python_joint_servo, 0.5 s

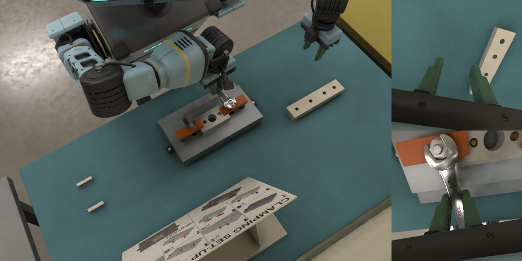R joints 151 2 -99 108 116 -75 95, 348 64 85, 1 -1 -100, 8 -100 1, 18. L joints 149 73 -96 117 -74 104 -43, 420 370 132, 0 0 -100, 100 2 0, 42. Torso joints 330. Base. Camera 850 -239 1002, -40 17 -90, 51 86 -6
right.servo_j([2.642, 0.034, -1.727, 1.878, 2.023, -1.316, 1.658])
right.gripper.move(0.018)
left.servo_j([2.599, 1.272, -1.667, 2.039, -1.291, 1.817, -0.752])
left.gripper.move(0.042)
torso.move(0.330)
base.move(0.000, 0.000, 0.000)

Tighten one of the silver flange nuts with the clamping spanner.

right.servo_j([2.652, -0.086, -1.739, 1.722, 2.065, -1.317, 2.187])
right.gripper.move(0.008)
left.servo_j([2.600, 1.275, -1.666, 2.039, -1.290, 1.818, -0.754])
